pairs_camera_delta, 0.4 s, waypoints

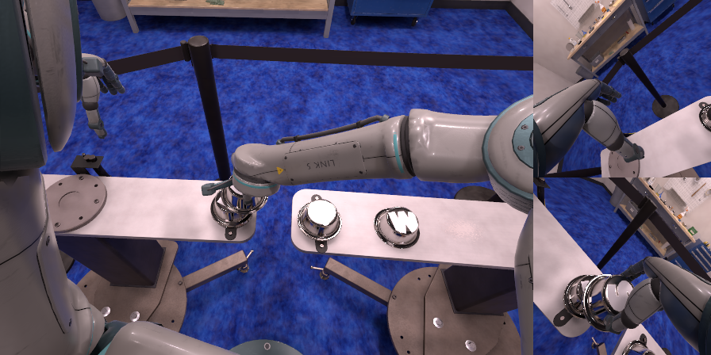R -53 17 679, -1 58 82, -22 -80 56, 76, tips 15 3 122, 24 94 122, 6 94 123, -8 29 64, -17 31 56. L -288 -127 533, 0 58 82, 4 82 -58, 93, tips 15 10 122, 21 -103 119, 4 -105 123, -13 -106 119, -28 -102 98. Camera 696, 0 -58 -81

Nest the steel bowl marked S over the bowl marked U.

R: position x=+50 y=+8 z=-6 rotation rx=-0.1 ry=+0.0 rz=-0.1 grip=-15 thumb thumb_x=+2 thumb_y=+35 thumb_z=-5 index index_x=-2 index_y=-12 index_z=+2 middle middle_x=+1 middle_y=-20 middle_z=-2 ring ring_x=-1 ring_y=+0 ring_z=+0 little little_x=+1 little_y=+1 little_z=+0 | L: position x=+0 y=+0 z=+0 rotation rx=+0.0 ry=-0.1 rz=+0.0
